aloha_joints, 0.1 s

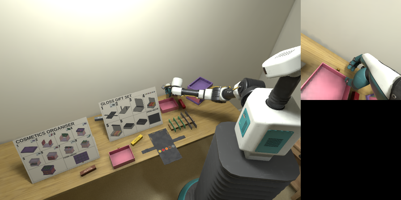R joints 9 41 68 9 -60 61, 411 -634 869, 0 1 -100, 43 -90 0, 26, tips 15 26 124, 24 67 125, 6 67 125, -10 40 66, -21 39 60. Torso joints 451. Base. Camera 405 592 1981, 9 -71 -69, -99 -11 -2
[0.157, 0.711, 1.179, 0.151, -1.050, 1.063, 0.27, 0.015, 0.026, 0.124, 0.024, 0.067, 0.125, 0.006, 0.067, 0.125, -0.010, 0.040, 0.066, -0.021, 0.039, 0.060, 0.451, 0.000, 0.000, 0.000]

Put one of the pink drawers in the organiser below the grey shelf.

[0.175, 0.693, 1.140, 0.131, -1.025, 1.045, 0.22, 0.015, 0.030, 0.124, 0.024, 0.063, 0.125, 0.006, 0.062, 0.125, -0.010, 0.040, 0.065, -0.021, 0.039, 0.060, 0.451, 0.000, 0.000, 0.000]
